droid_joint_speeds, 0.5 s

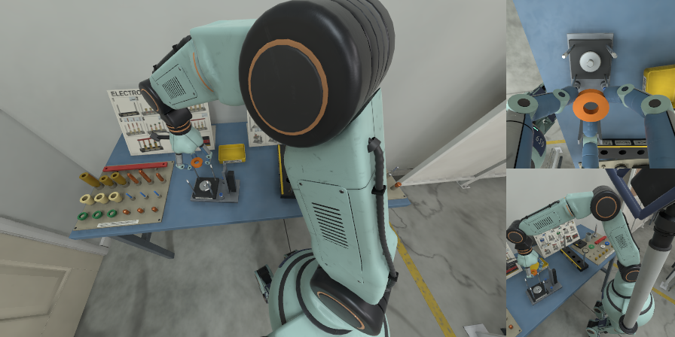R joints -26 19 93 -4 62 84, 443 214 1061, -1 -1 -100, 55 -84 0, 34, tips 0 -24 146, 21 13 146, -23 12 146. Torso joints 280. Base. Head -24 54. Camera 39 181 1520, 53 -24 -81, -41 -91 0

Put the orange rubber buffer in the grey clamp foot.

[-0.02, 0.09, 0.07, -0.02, -0.16, 0.03, 0.86, 0.000, 0.000, 0.000, 0.000, 0.000, 0.000, 0.000, 0.000, 0.000, 0.000, 0.000, 0.000, 0.000, 0.00, 0.00]
